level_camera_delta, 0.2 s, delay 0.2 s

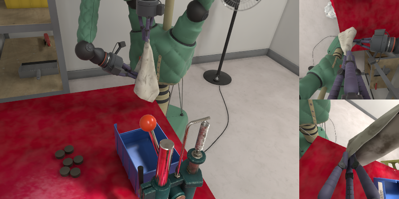R -30 564 924, 79 56 26, 62 -72 -32, 7. L 11 385 918, 1 100 -5, -77 -2 -64, 5. Camera 1442, 4 60 80, 100 -7 0

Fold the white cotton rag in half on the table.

R499500501500500500495 L500500500500500500495
